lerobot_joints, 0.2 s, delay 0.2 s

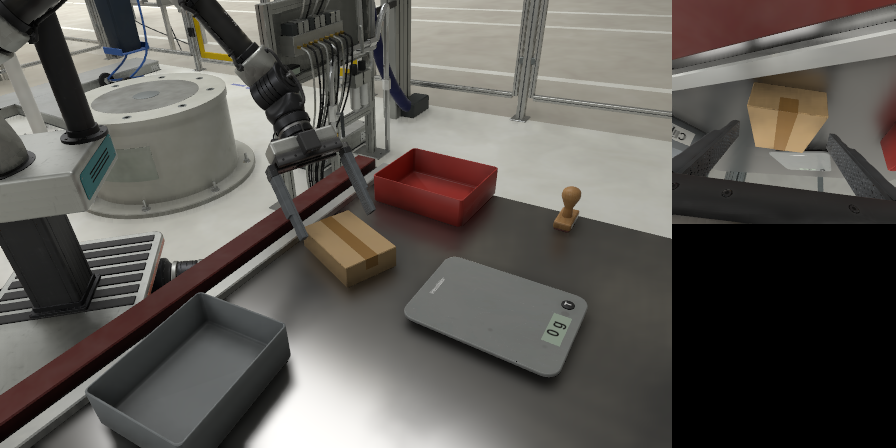R joints -103 53 -14 94 -62 36 127, 170 605 58, 65 27 -71, -38 92 0, 128. Torso joints 180. Camera 896 529 512, -84 9 -54, 15 99 -7
{"j1.pos": -103.4, "j2.pos": 53.4, "j3.pos": -14.2, "j4.pos": 94.0, "j5.pos": -62.3, "j6.pos": 36.2, "j7.pos": 126.7, "grip.pos": 100, "t1.pos": 179.8}

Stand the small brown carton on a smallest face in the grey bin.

{"j1.pos": -102.2, "j2.pos": 58.2, "j3.pos": -15.6, "j4.pos": 91.5, "j5.pos": -64.1, "j6.pos": 33.0, "j7.pos": 128.6, "grip.pos": 100, "t1.pos": 179.9}
